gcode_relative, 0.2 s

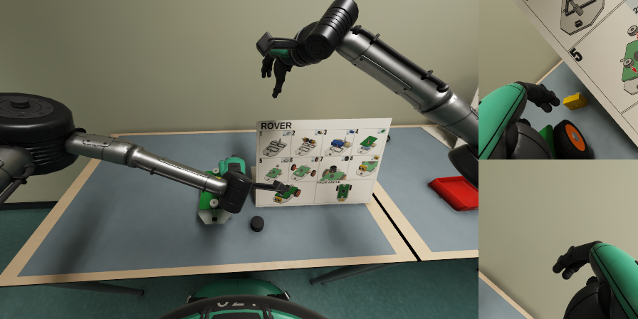R 605 -112 1146, 35 6 -94, 91 21 35, 66, tips 15 6 124, 24 87 126, 6 87 125, -10 40 66, -21 39 59. L 439 -3 898, 26 7 -96, -97 1 -26, 86, tips 15 0 124, 23 -100 124, 6 -100 125, -10 -40 62, -21 -40 56. Base. Head -2 42. Camera 119 -3 1339, 68 -2 -73, -3 -100 0

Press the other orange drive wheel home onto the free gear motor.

T1 G91 G1 X0.0 Y0.0 Z0.0 A0.0 B0.0 C0.0 S66.3
T2 G91 G1 X5.2 Y23.1 Z28.4 A-3.3 B-1.0 C-3.8 S80.0
T2 M100 (index) 0.5 1.9 0.4
T2 M100 (middle) -0.3 2.2 0.0
T2 M100 (ring) 0.0 -0.5 0.9
